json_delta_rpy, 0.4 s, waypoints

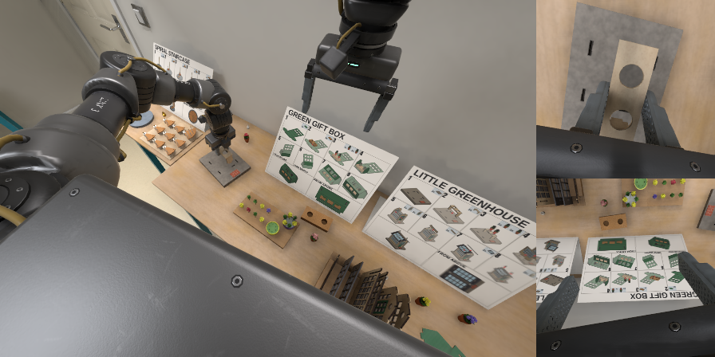R 455 47 514, 0 0 -100, 0 100 0, 110. L 556 457 99, 7 19 -98, 93 -37 -1, 36. Base. Head 25 57. Camera 114 29 781, 49 23 -84, 43 -90 0

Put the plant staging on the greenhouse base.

{"right": {"position": {"x": -0.5, "y": 0.9, "z": 0.1}}, "left": {"position": {"x": 6.7, "y": -5.1, "z": -20.3}, "rotation": {"roll": 0.0, "pitch": -0.3, "yaw": 0.0}, "grip": 0.25}, "base": {"forward": 0.2, "left": 0.0, "turn_left": 0.0}}
